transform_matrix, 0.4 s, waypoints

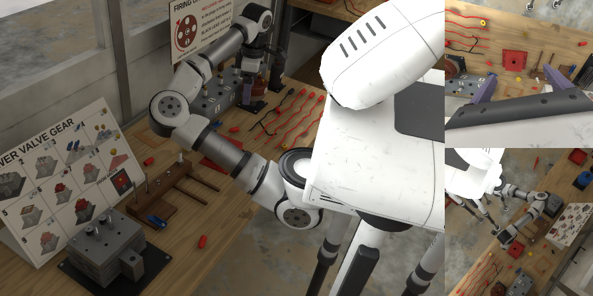R 458 -348 314, 0 0 -100, -13 99 0, 97. Base. Camera 256 667 957, 20 -74 -64, -95 -30 5
matrix: -0.992 -0.130 0.003 0.458 -0.130 0.992 0.001 -0.348 -0.003 0.001 -1.000 0.314; gripper: 0.097
base: 0.000 0.000 0.000

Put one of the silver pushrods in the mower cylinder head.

matrix: -0.792 -0.611 0.003 0.505 -0.611 0.792 0.002 -0.291 -0.003 -0.001 -1.000 0.290; gripper: 0.030
